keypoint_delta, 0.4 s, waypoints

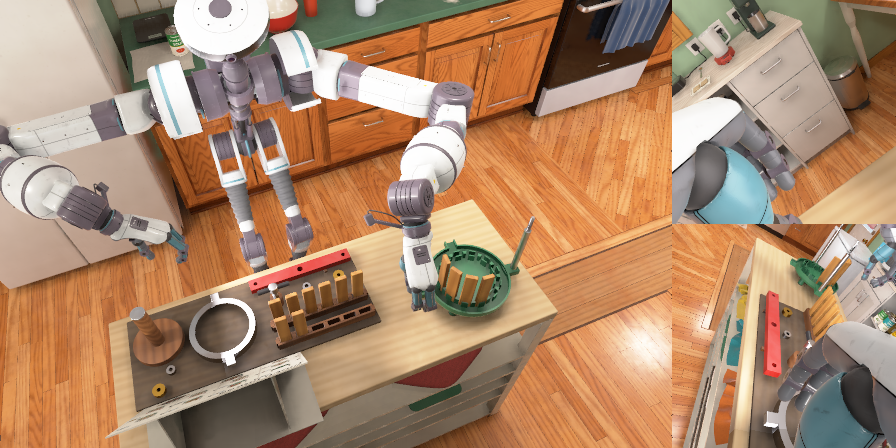R -520 1049 764, 0 100 0, 100 0 0, 60, tips 21 18 153, 30 98 155, 6 98 154. L 131 1040 608, 1 100 -2, -26 2 97, 26, tips 21 -35 153, 29 -81 155, 6 -81 155. Base. Camera 1252, -4 78 63, 100 6 0

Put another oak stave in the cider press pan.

R500499500500500500500500500t500500500i500500500m500500500 L343516485496499501500500503t500500500i500500500m500500500 B500500500
